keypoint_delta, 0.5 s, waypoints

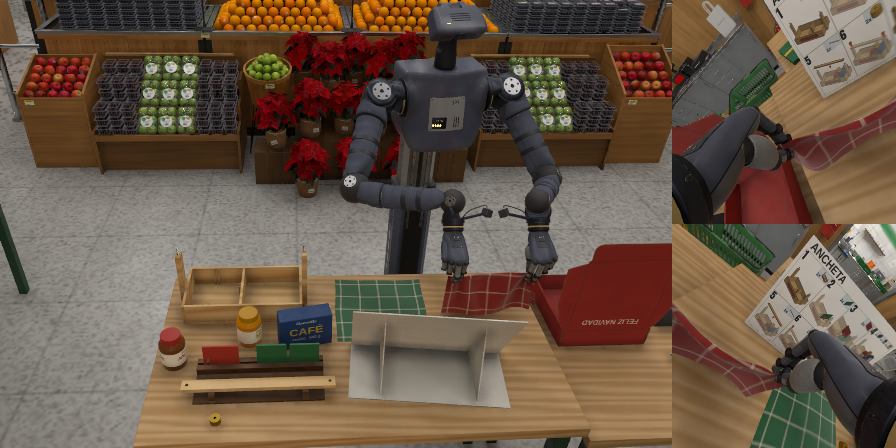R 377 1073 1331, 0 100 0, 5 0 -100, 0, tips 14 39 125, 25 48 125, 6 50 126, -10 43 56, -22 42 51. L 595 1071 1339, 0 100 0, -5 0 100, 0, tips 15 -38 125, 24 -48 125, 8 -49 126, -10 -43 56, -22 -42 51. Base. Camera 1231, 1 56 83, 100 -2 0

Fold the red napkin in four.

R498555549501501477501497477t502517493i497492497m499491496r500500500l501499500 L497556548500500477500497477t502482494i497509496m497510495r500500500l500500500 B500500500
